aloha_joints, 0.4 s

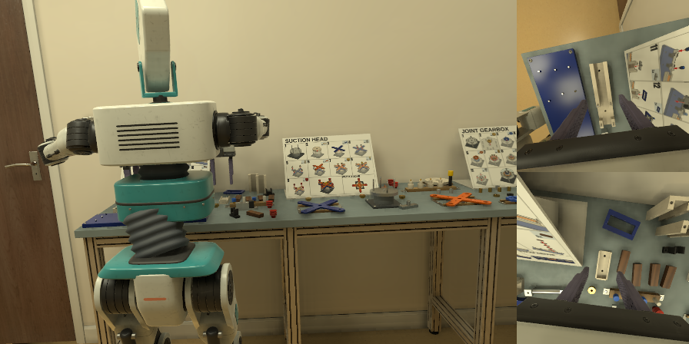R joints 87 9 -85 51 -95 91 -139, 597 -84 93, 1 1 -100, 2 -100 -1, 66. L joints 70 51 -66 97 -101 100 -48, 482 284 91, 0 0 -100, 100 0 0, 76. Torso joints 360. Base. Camera -1043 -352 434, 98 6 -18, 5 -100 -5
[1.226, 0.888, -1.147, 1.695, -1.769, 1.745, -0.830, 0.59, 1.512, 0.162, -1.491, 0.897, -1.661, 1.581, -2.428, 0.51, 0.360, 0.000, 0.000, 0.000]

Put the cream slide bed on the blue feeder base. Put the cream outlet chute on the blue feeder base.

[1.156, 0.887, -1.178, 1.679, -1.821, 1.662, -0.844, 0.59, 1.450, 0.139, -1.519, 0.846, -1.686, 1.522, -2.453, 0.51, 0.360, 0.000, 0.000, 0.000]
